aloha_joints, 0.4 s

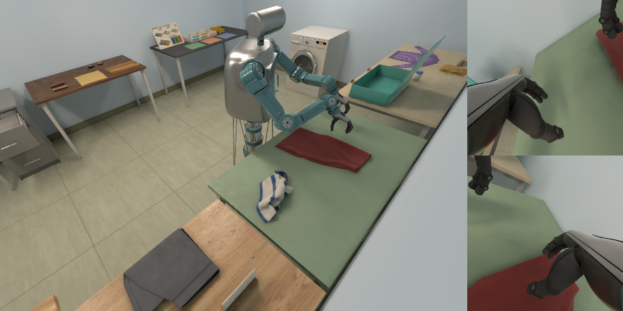R joints 40 11 -40 87 8 -79 39, 559 -99 914, 0 0 -100, 100 1 0, 67, tips 15 6 124, 21 88 125, 4 88 125. L joints 46 18 -51 87 15 -77 48, 560 107 913, -1 0 -100, -100 0 1, 67, tips 15 -6 125, 21 -88 125, 4 -88 125. Torso joints 380. Base. Camera 309 -1332 1745, -26 70 -67, 96 29 -7
[0.801, 0.314, -0.888, 1.522, 0.270, -1.340, 0.839, 0.70, 0.015, -0.006, 0.125, 0.021, -0.088, 0.125, 0.004, -0.088, 0.125, 0.692, 0.197, -0.703, 1.524, 0.132, -1.371, 0.685, 0.70, 0.015, 0.006, 0.124, 0.021, 0.088, 0.125, 0.004, 0.088, 0.125, 0.380, 0.000, 0.000, 0.000]

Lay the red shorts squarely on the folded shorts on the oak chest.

[0.801, 0.316, -0.889, 1.525, 0.269, -1.340, 0.839, 0.70, 0.015, -0.005, 0.125, 0.021, -0.088, 0.126, 0.004, -0.088, 0.125, 0.690, 0.198, -0.702, 1.527, 0.132, -1.371, 0.684, 0.70, 0.015, 0.006, 0.124, 0.021, 0.088, 0.125, 0.004, 0.088, 0.125, 0.380, -0.005, 0.011, -0.059]
